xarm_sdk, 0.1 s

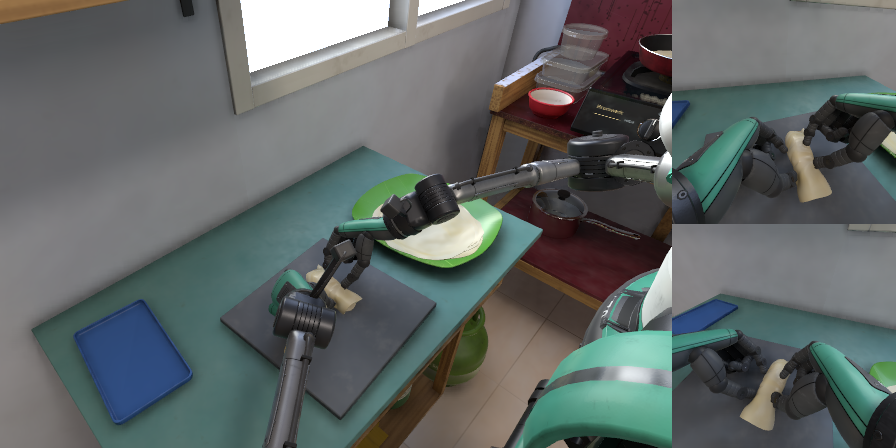R 502 17 43, -1 55 -84, 100 1 -1, 12, tips 16 28 124, 16 66 125, 7 43 69, -10 41 61, -21 40 55. L 503 65 31, 0 -61 -79, -100 -1 1, 17, tips 15 -25 124, 15 -69 126, 6 -44 74, -10 -40 66, -21 -39 60. Base. Camera 150 411 611, 51 -57 -65, -74 -67 0
right.set_servo_cartesian([502.2, 16.7, 43.3, -179.4, -33.1, 90.1])
right.set_gripper_position(103)
right.move_thumb(15.7, 28.0, 124.3)
right.move_index(15.7, 65.8, 124.9)
right.move_middle(6.6, 43.5, 68.9)
right.move_ring(-9.6, 40.6, 61.1)
right.move_little(-21.2, 40.0, 55.2)
left.set_servo_cartesian([502.5, 64.7, 30.6, 179.0, -37.9, -88.7])
left.set_gripper_position(149)
left.move_thumb(14.8, -24.8, 124.2)
left.move_index(15.4, -69.3, 125.7)
left.move_middle(5.9, -43.9, 74.4)
left.move_ring(-10.1, -40.1, 65.7)
left.move_little(-20.8, -39.0, 59.5)
base.move(0.0, 0.0, 0.0)

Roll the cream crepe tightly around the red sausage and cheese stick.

right.set_servo_cartesian([502.6, 14.7, 40.7, -179.0, -32.9, 89.9])
right.set_gripper_position(115)
right.move_thumb(14.7, 27.1, 124.3)
right.move_index(14.9, 66.4, 124.7)
right.move_middle(6.6, 43.5, 71.3)
right.move_ring(-9.6, 40.6, 63.0)
right.move_little(-21.2, 38.9, 57.8)
left.set_servo_cartesian([502.9, 63.7, 30.6, 179.0, -37.9, -88.7])
left.set_gripper_position(153)
left.move_thumb(15.0, -23.8, 124.2)
left.move_index(15.0, -69.0, 125.0)
left.move_middle(5.8, -44.0, 74.6)
left.move_ring(-10.2, -40.1, 65.4)
left.move_little(-21.3, -39.0, 59.8)
base.move(0.1, 0.0, 0.0)
